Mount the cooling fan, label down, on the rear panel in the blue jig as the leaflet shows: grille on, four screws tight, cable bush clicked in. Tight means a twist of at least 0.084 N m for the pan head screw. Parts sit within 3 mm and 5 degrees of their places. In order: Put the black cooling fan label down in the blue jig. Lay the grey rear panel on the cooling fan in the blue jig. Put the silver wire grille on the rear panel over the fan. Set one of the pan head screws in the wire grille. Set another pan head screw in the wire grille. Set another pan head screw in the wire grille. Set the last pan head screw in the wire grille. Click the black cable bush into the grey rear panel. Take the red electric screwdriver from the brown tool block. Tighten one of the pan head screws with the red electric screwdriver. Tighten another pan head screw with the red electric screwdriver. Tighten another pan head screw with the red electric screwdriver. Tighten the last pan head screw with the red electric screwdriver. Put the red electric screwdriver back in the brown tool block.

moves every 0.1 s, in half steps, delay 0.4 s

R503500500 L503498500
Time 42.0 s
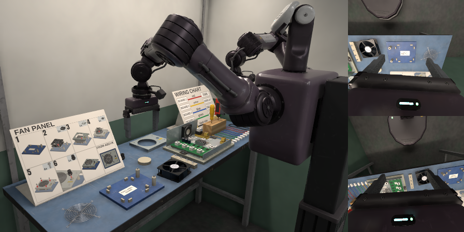C517 R563576519500600500429500430110e621503566 L475585470500600500429500430110e503504402

hold
Re497498503 L503500500e496496505
Re496492505 Le493490505
Re492488507 Le492486504
R504502501e491486508 Le489482504
Re490484510 Le489480504
R503500500e488482508 Le488476506
Re488480508 Le488474506
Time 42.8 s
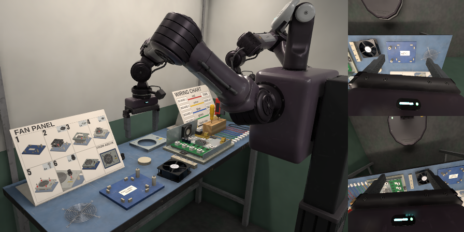C517 R563576519500600500429500430110e620502567 L475585471500600500429500430110e503503402

Re487478507 Le487474507
Re485478509 Le487472507
Re485478509 Le487472510
Re487480507 Le487472510
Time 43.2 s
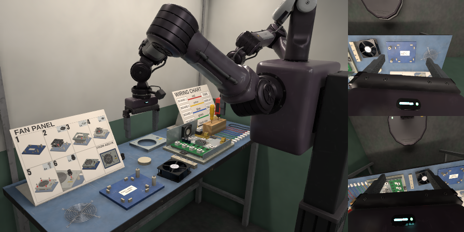C517 R563577519500600500429500430110e618499568 L475585470500600500429500430110e501499402

Re488482506 Le490474510
Re489484504 Le490478510
R504498498e489486504 Le491480508
R504496498e492488504 Le494484508
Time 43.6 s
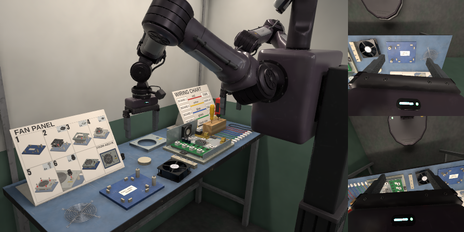C517 R563577519500600500429500430110e615494570 L475585470500600500429500430110e498493403

Re496492502 L504496498e495488506
Le497492507
hold
hold
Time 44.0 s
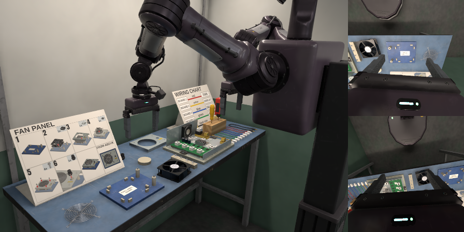C517 R563577518500600500429500430110e613490571 L475585471500600500429500430110e496488404

hold
hold
B505503502
B514510507
L499500502 B525518512
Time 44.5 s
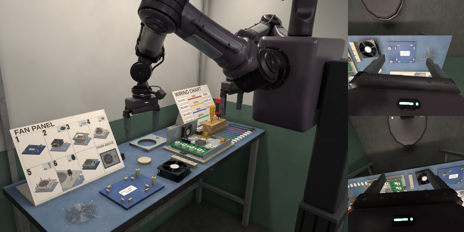C517 R564577518500600500429500430110e612488571 L475585470500600500429500430110e496486404

B534524516
B539528518
B540529519
B536527517
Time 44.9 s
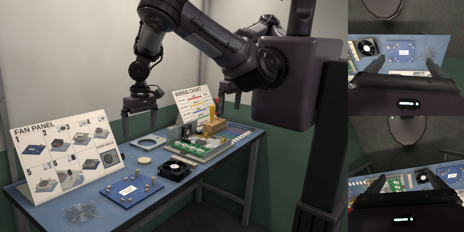C517 R560576519499600500430500429110e608488572 L472584469499600500430500429110e493486404

B530522514
B520515510
B509506505
hold
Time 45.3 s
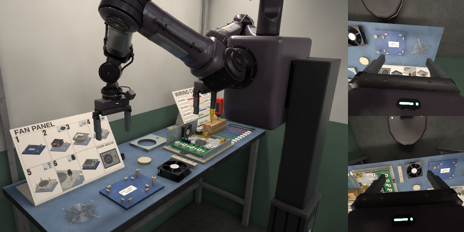C517 R533577520501600500434500425110e582488575 L448585466501600500434500425110e476486402

hold
hold
hold
hold
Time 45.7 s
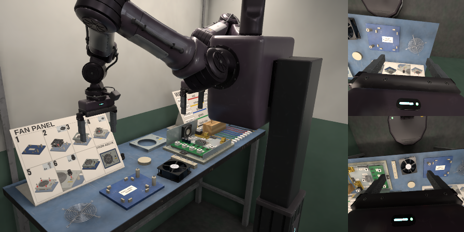C517 R523577518500600500436500423110e567488576 L440585462500600500436500423110e467486398

hold
hold
hold
hold
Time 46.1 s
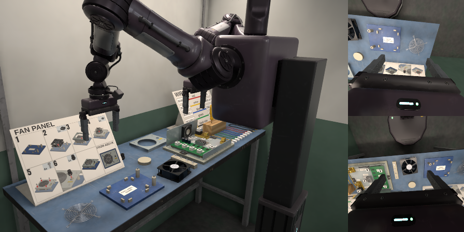C517 R524576519500600500436500423110e567488576 L441585463500600500436500423110e467486399

hold
L501500498
L498500496501502498500
L498500490504502498500
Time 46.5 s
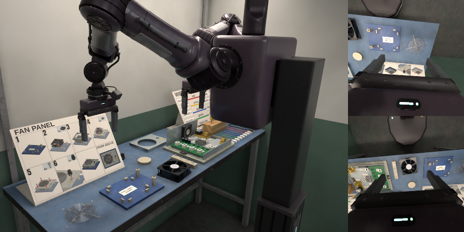C517 R524576519500600500436500423110e567488576 L441585463500600500436500423110e467486399

L497500485507504498500e507504482
L495502481510506498500e511504480
L494504479511508496500e511510473
L495508478514510496500e512518466
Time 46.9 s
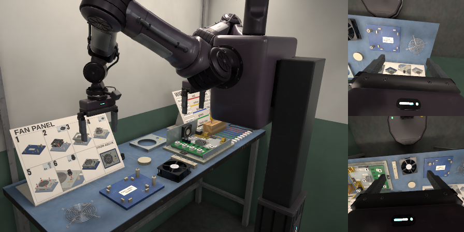C517 R524577519500600500436500423110e567488576 L440585462501600501435501424110e467486398

L496512479517512495500e513522462
L500516482519514495500e514528460
L506520487524518496500e517534460
L512526494527522496500e514544460
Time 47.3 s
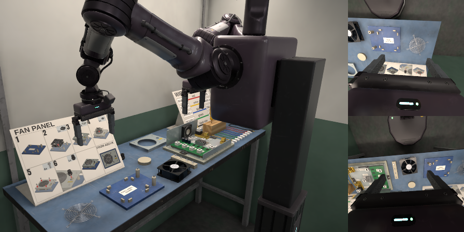C517 R524576519500600500436500423110e567488576 L438586458504600508431509428110e470488392

L518530507529526496500e510552462
L523532519532528498500e508558468
L530534530536532501500e506564474
L537534543537534502500e500570484
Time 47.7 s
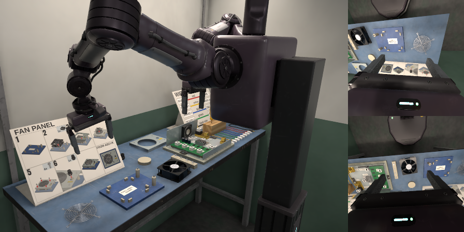C517 R524577519500600500436500423110e567488576 L438591455510597524424523439110e473495382

L543532555537536505500e496574489
L548528565539538506500e492574501
L552522573539540509500
L555518575538540510500
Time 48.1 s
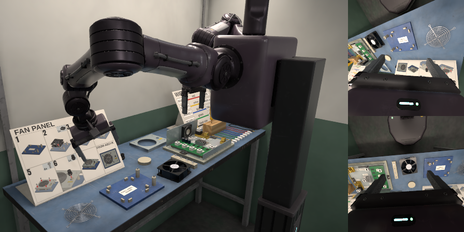C517 R524576519500600500436500423110e567488576 L443598460519587545413536466110e476507375

L558514578537540512500e481560523
L559510576537540515500e475548531
L559502576537540517500e474542535
L559502566531536515500e477536535
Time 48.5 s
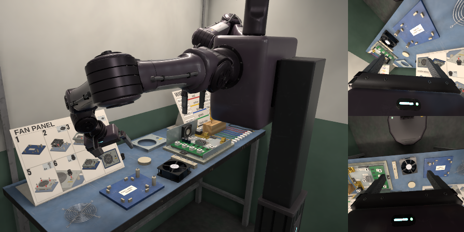C517 R524576519500600500436500423110e567488576 L453604474531573561407536505110e474522375

L554500557527532514500e475526537
L548498549526528513500e477520535
L543498540521524512500e483520530
L536498529517520511500e486516527
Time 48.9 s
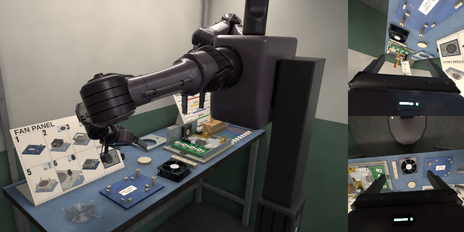C517 R524576519500600500436500423110e567488576 L465606491544559568411520540110e469533380

L528498523514516509500e487508523
L520498516511512506500e488502518
L514498509505506504500e493504512
L507498503502502501500
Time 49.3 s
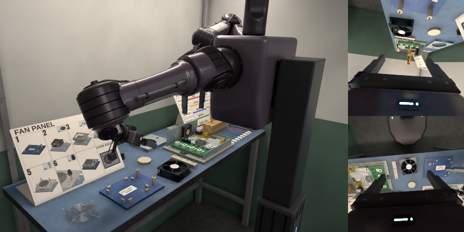C517 R524576519500600500436500423110e567488576 L475606501553552567420503560110e465538387

hold
hold
hold
hold
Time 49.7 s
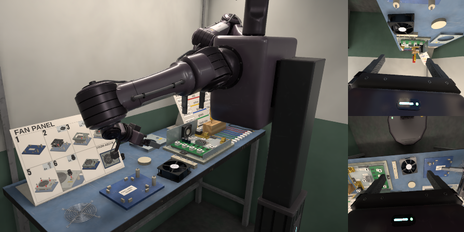C517 R524576519500600500436500423110e567488576 L478606504556550566425496566110e463538391

L504498501
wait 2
R499514502500514500460e495496496 L497500497490500510460
R496530505500528500460e492492491 L488504496479500519460
R491544508500542500460e486492489 L481506495469500526460
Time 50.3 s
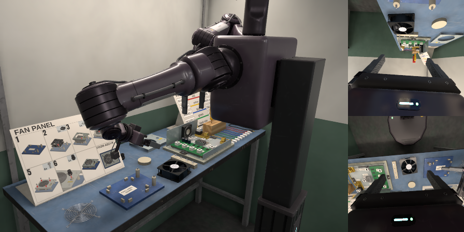C517 R524576519500600500436500423110e567488576 L479606504556550566425496566110e463539391

R488552508500550500460e478504490 L477508494462500531500
R487556510500554500471 L474508491459500534500
R487556510500554503500 L472508490458500536460
R487556510500554503500 L470506489458502536460
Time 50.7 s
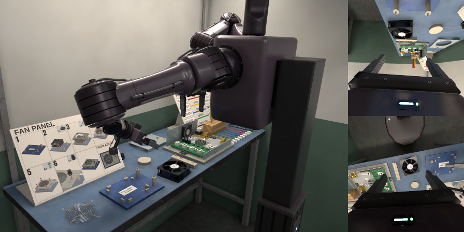C517 R523581519500600500425500433096e566487575 L476607503551561561425496566110e462538392

R490556510500554500500 L470504489457502534460
R488556508500554500500 L472502487457500534460e470476594
R487556510500554503500 L472502487459500534472e474458592
R487556510500554503500 L476500488465500531500e482458586
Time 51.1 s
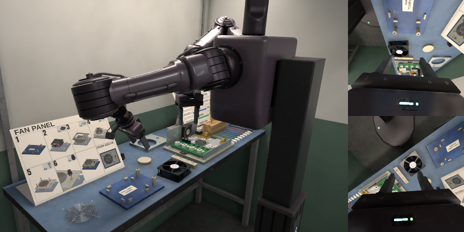C517 R519594521500600500405500469060e561492574 L470609501531587538426497567065e458536400

R488554508500554500500e485554506 L484498492474500523500e488466572
R487556507500554500500e488558506 L491498495484500513500e496480543
R487556507500554500500 Le499494520
R487556507502554501500
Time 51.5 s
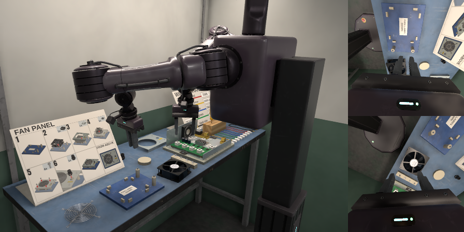C517 R516607524500600500401500510060e556501575 L463610499508599509427499568016e452531418

R487556507500554503500
R488556508499554502500
R487556510500556500500
R487556510502554501500
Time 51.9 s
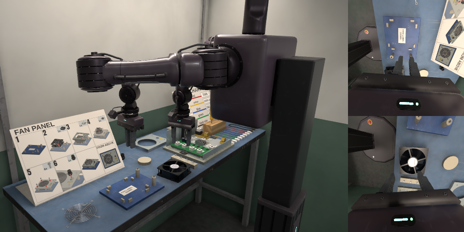C517 R512619526501600500413501550060e553513576 L461610498500600500427500568016e450526427

R487554510502550501500
R491552505499538502500
R496546502499522502500
R502526501
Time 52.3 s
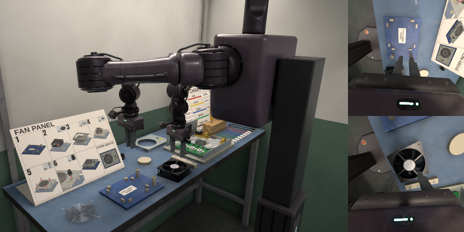C517 R509632527501600500442501581060e551524575 L461610498500600500427500568016e450526428

R503506500502502501500
hold
hold
hold
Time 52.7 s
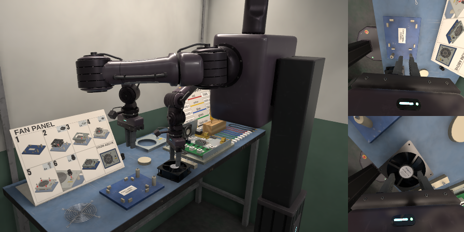C517 R507643529500600499463501593060e551533573 L461610498500600500427500568016e450526428

hold
hold
R504496501
hold
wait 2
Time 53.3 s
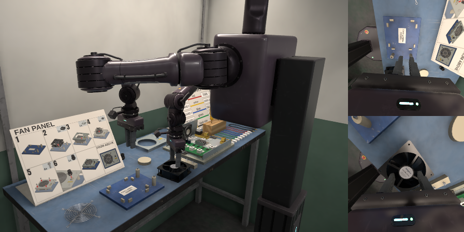C517 R506643529500600500463500593060e550534573 L461610498500600500427500568016e450526428

R500512500
R497524500
R500524500
R503520500
hold
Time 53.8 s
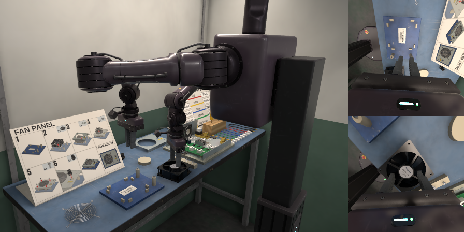C517 R507643529500600500463500593060e551533573 L461610498500600500427500568016e450526428

R503502500
hold
hold
R503500500500500500476
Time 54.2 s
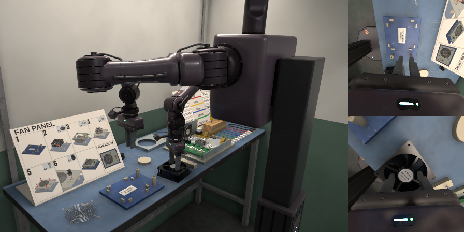C517 R506648529500600500463500593060e550536572 L461610498500600500427500568016e450526428

hold
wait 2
R502500501
hold
R502494501
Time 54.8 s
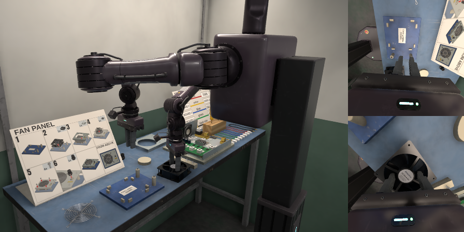C517 R506648529500600500463500593058e550537572 L461610498500600500427500568016e450527428

R502480501
R498462499496500505500
R494450498490502510500
R490450500481502513500
R486458501476502520500
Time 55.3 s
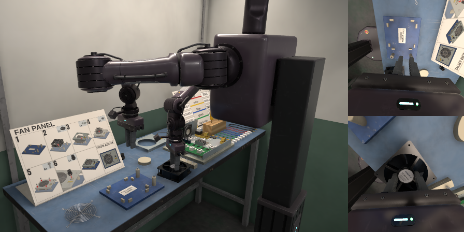C517 R506648529500600500463500593044e550537572 L461610498500600500427500568016e450527428

R485464503474502523500
R483466502471502523500
R482466500471502523500 L505498504507500495500
R482466500471504523500 L508496509517498485500e501490467
